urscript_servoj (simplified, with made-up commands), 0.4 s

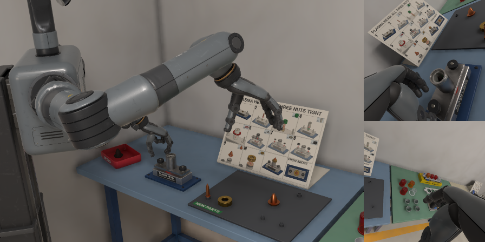R joints 50 92 -32 109 -99 71 -145, 544 -269 439, 0 0 -100, 100 0 0, 96, tips 17 -13 122, 29 106 123, 6 107 125, -18 107 121. L joints -38 37 -2 127 17 -49 25, 363 384 97, -1 0 -100, -99 -12 1, 42, tips 17 -17 124, 26 -76 125, 6 -76 125, -13 -40 66. Torso joints 817. Camera 231 -1270 853, 13 93 -35, 98 -16 -7
right: servoj([0.8641, 1.5980, -0.5611, 1.9086, -1.7277, 1.2328, -2.5349])
right: rq_move(0)
right: set_thumb([0.017, -0.013, 0.122])
right: set_index([0.029, 0.106, 0.123])
right: set_middle([0.006, 0.107, 0.125])
right: set_ring([-0.018, 0.107, 0.121])
left: servoj([-0.6635, 0.6442, -0.0298, 2.2164, 0.2921, -0.8570, 0.4303])
left: rq_move(143)
left: set_thumb([0.017, -0.017, 0.124])
left: set_index([0.026, -0.076, 0.125])
left: set_middle([0.006, -0.076, 0.125])
left: set_ring([-0.013, -0.040, 0.066])
set_torso([0.817])

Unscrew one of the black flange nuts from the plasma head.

right: servoj([0.8651, 1.5964, -0.5616, 1.9079, -1.7285, 1.2340, -2.5348])
left: servoj([-0.6612, 0.6366, -0.0352, 2.2036, 0.2871, -0.8454, 0.4296])
